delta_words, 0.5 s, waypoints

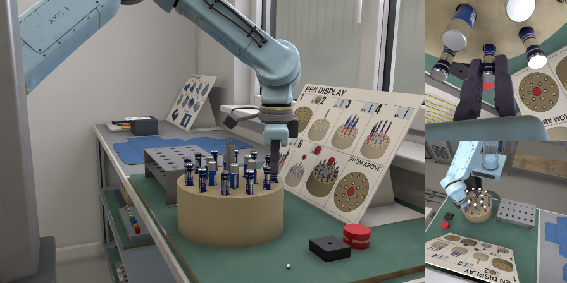R 123 208 782, 0 100 0, 14 0 99, 14. Camera 350, 0 20 98, 100 0 0

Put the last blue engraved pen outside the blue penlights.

R right 0 tipaway 0 open 15
